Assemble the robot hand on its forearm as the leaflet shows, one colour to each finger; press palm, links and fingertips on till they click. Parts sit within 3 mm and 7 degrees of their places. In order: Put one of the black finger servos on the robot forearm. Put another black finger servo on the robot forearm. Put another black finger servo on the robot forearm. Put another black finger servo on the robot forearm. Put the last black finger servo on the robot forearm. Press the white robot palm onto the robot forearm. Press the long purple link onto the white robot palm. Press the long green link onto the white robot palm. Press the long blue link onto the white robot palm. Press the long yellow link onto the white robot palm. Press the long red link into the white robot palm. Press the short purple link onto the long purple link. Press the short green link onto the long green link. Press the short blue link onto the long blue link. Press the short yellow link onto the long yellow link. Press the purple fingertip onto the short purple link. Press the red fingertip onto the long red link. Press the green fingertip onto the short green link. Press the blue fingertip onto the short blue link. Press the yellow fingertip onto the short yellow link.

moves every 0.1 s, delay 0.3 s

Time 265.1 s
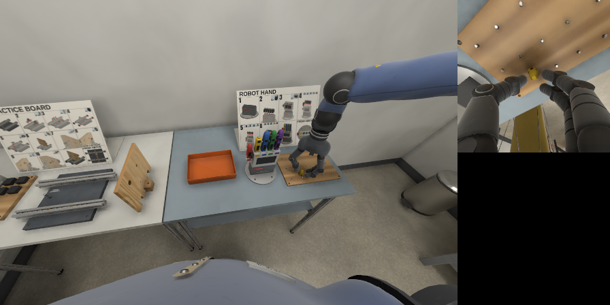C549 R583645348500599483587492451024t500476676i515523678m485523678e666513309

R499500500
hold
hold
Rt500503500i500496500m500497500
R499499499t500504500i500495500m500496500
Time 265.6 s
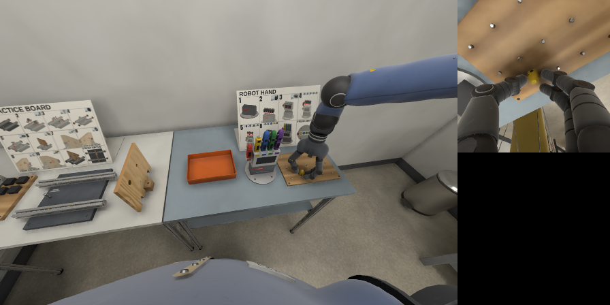C549 R583647348500599483587492452024t500476676i515523678m485523678e665514311

Rt500504500i500495500
Rt500504500i500495500m500496500
Rt500504500i500495500m500496500
Rt500499500i500499500m500496500
Rt500499500m500496500
Rm500496500
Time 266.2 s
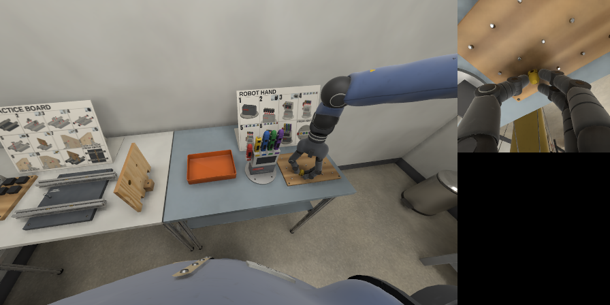C549 R583647348500599483587492452015t500481676i515518678m485518678e665514311

Rm500496500
Rm500496500
Rm500496500
Rm500496500
Ri500498499m500501500
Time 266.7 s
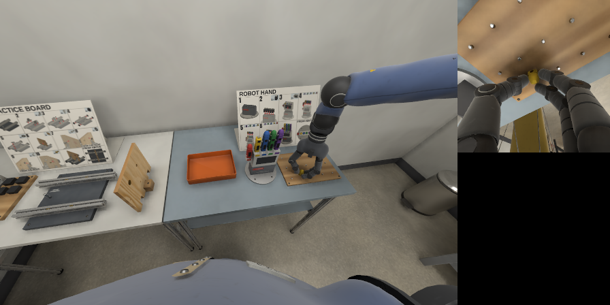C549 R583647348500599483587492452013t500480677i515518679m485512678e665514311

Rt500504498i500496498m500499499
Rt500508497i500493498m500496498
Rt500510496i500492497m500494497
Rt500508497m500495498
Rt500507498i500491497
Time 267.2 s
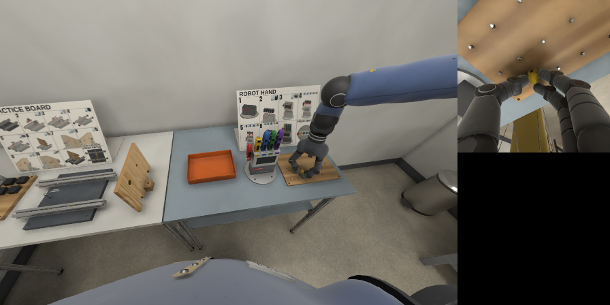C549 R583647348500599483587492452010t500481676i515517678m485510677e665514311

Rt500506498
hold
Ri500490497
hold
R499497499
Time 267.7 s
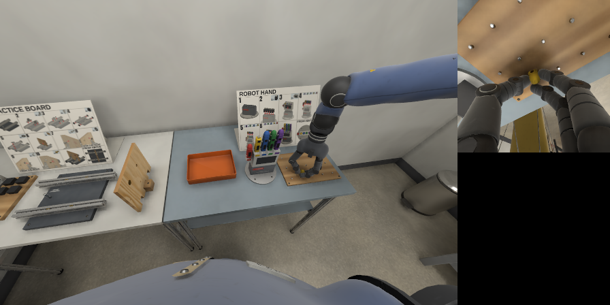C549 R583647348500599483587492452005t500483675i515517678m485504675e665514311

R498491500
R497483500500502500500
R495472501500505500500
R492462502500507500500
R488456504500510499500e497479492
R485452505499513499500e494476493
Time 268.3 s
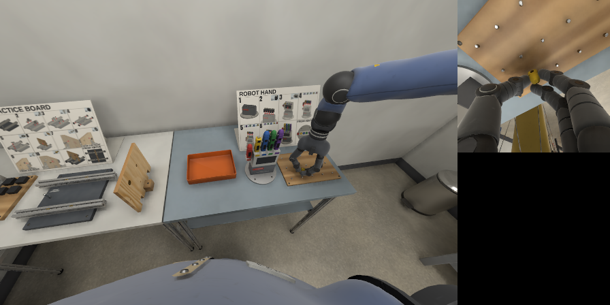C549 R583642348499599483586492449005t500483675i515517678m485504675e665512310

R483451506499514499500e494478494
R482452506499515500500e494480494
R480453505499515500500e493480495
R478453505499515500500e490480497
R476453506500515499500
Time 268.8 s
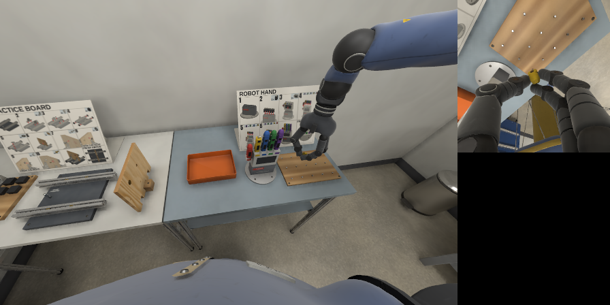C549 R575615352496599484570492429005t500483675i515517678m485504675e663498304

R474455506500516499500e486473496
R472459504499516500500e482468495
R471462503499516500500e483474497
R470467503499517500500e487485502
R470473503499517500500e490492505
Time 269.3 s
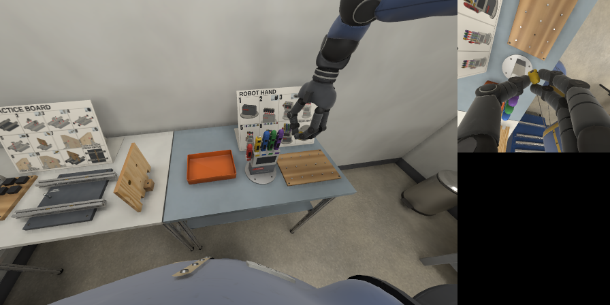C549 R561590355492599486546491412005t500483675i515517678m485504675e654483302

R471480502499517500500e491495507
R471485500499517500500e492498508
R471492499500517500500e493501509
R472498498500517501500e495504510
R475504498500518501500
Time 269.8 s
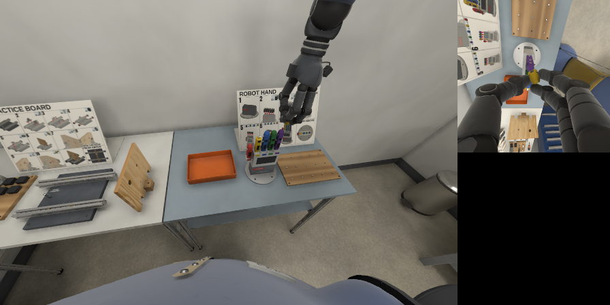C549 R547578357489599488518490402005t500483675i515517678m485504675e648476304

R477509497500518500500
R479515496499517500500
R481519496499516501500
R485520497500512501500t500506498i500489496
R490518497501507500500e502518513
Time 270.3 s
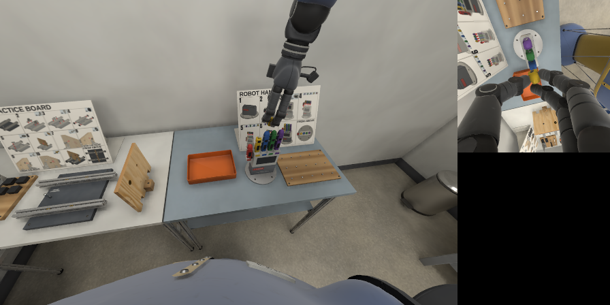C549 R533580356486599492484490402005t500483675i515517678m485504675e643477311

R494514497500504500500
R497509498
R499504499
R499500499
hold
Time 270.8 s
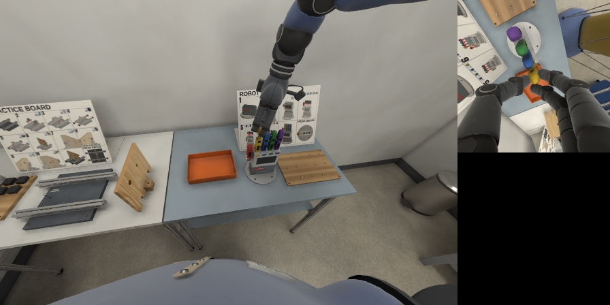C549 R528590355484599494468489406005t500483676i515517678m485504675e641485319

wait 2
R498500499499501500500
R498500499498501501500
R498501500
R499502500
R498502499
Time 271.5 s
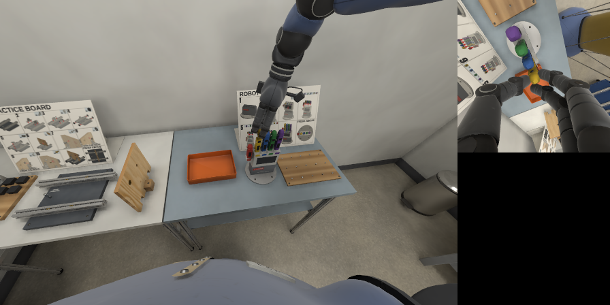C549 R528591355484598493467488406005t500483676i515517678m485504675e642486320

R498501498
R499501499
R499501499
R499501499
hold
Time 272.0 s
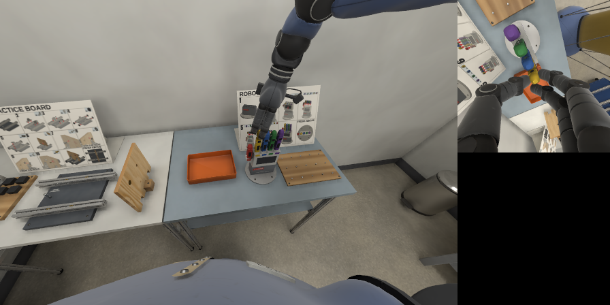C549 R527592355483598492467487406005t500483676i515517678m485504675e642487320

hold
Rt500508498i500487495m500498500
R499499500t500514494i500483492m500493497
Rt500515494i500482492m500493497
R499500500t500515494i500481492m500494497
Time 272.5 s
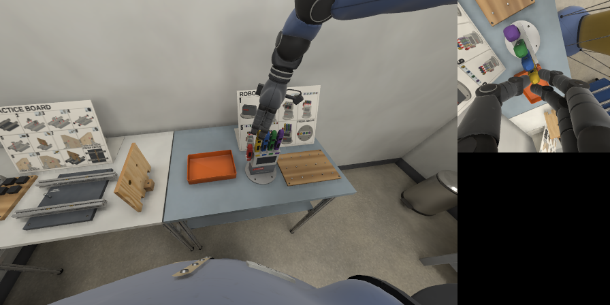C549 R528592355483598492467487406005t500483676i515517678m485504675e642488320

Ri500480492
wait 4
R499501499
R499503499
R498504499
R498505499
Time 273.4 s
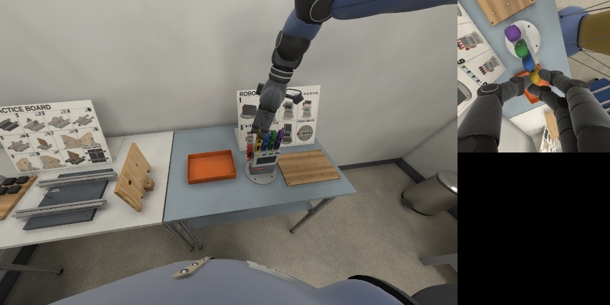C549 R528592355483598492467487406000t500485675i515517678m485499673e642488320

R499505499
R499506499
R499505499
R499505499
R499506499
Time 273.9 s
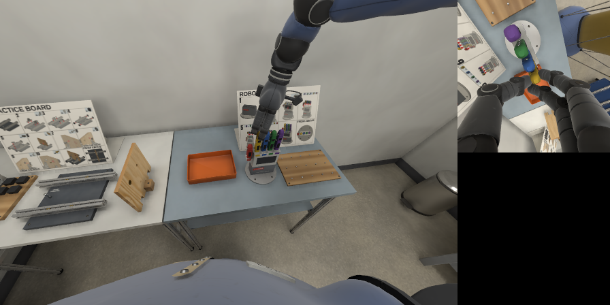C549 R528594356483598492467487406000t500486675i515517678m485499673e642489321

Rt500512495
hold
hold
R498502498t500506498i500489496m500499499
R498500498t500501500i500499500m500499500
R499500499t500499500i500502500m500502500
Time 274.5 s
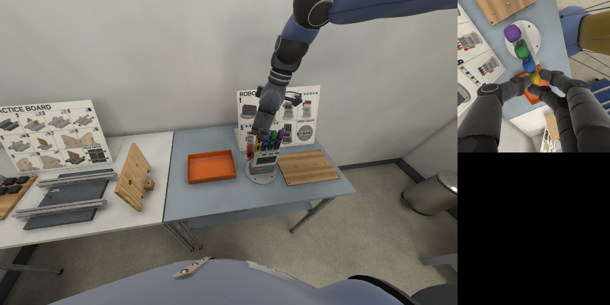C549 R528594356483598492467487406000t500486675i515518678m485499673e642489322

R499500499t500497500i500503500m500503500
Rt500496500i500503500m500504500
Rt500492500i500506500m500514502
Rt500491501m500518504
Rt500495501i500502500m500517504
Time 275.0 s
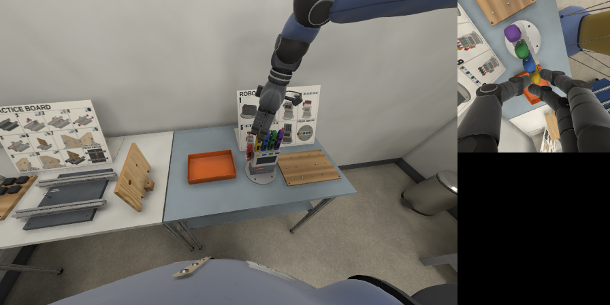C549 R528594355483598492467487406005t500483675i515521678m485501673e642489321

R499498499i500499500m500511503
R499494499i500498500m500506502
R499489498
R498484496m500502500e501491492
R499479495
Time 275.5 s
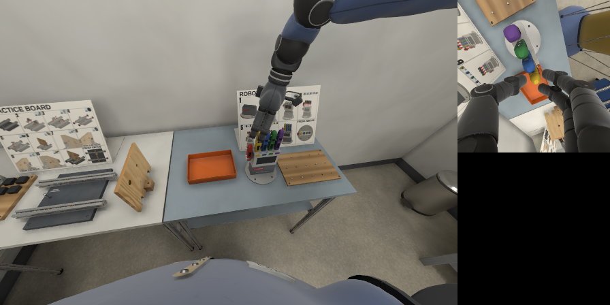C549 R528594355483598492467487406025t500475676i515524678m485520677e642489321

R499473492m500501500
R500468488t500496500i500504499m500505500
R501467485t500487500i500512499m500513500
R503467483t500483500i500516500m500517500e506485480
R504469481t500487500
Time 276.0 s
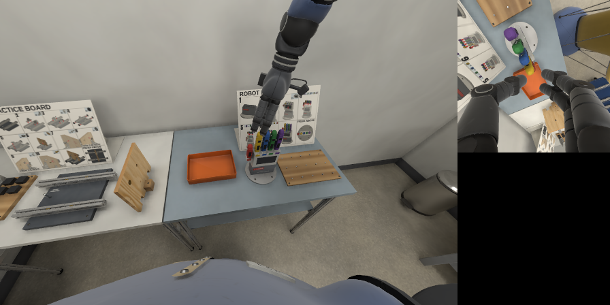C549 R528583353483598493467487406025t500475676i515523678m485523678e642483316

R505470481
R506474483i500503500
R505478485
R504483488
R504489492
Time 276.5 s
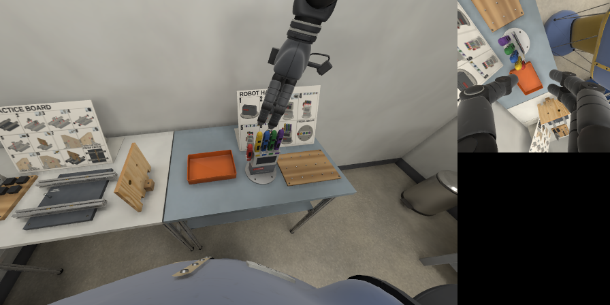C549 R531566343483598493467487406059t500458676i515539678m485540678e646476306

R502494495e503497492
Re501498496
R498499499
hold
hold
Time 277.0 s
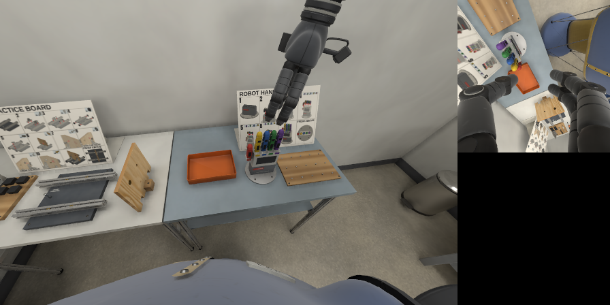C549 R533559339483598492467487406060t500458676i515540678m485540678e649473299

hold
hold
hold
hold
hold
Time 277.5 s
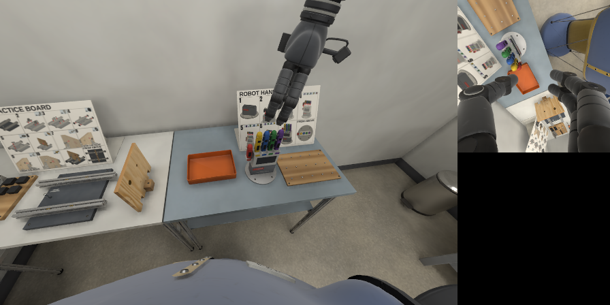C549 R533560339483598492467487406060t500458676i515540678m485540678e649473299

hold
hold
hold
hold
hold
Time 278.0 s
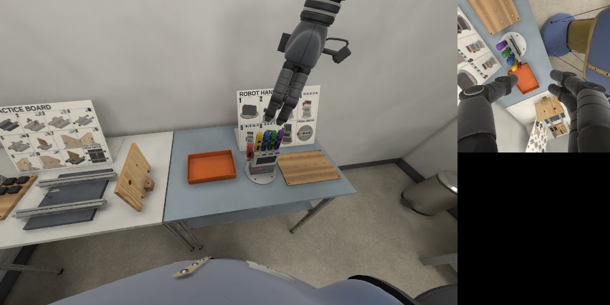C549 R533560339483598492467487406060t500458676i515540678m485540678e649473299

done
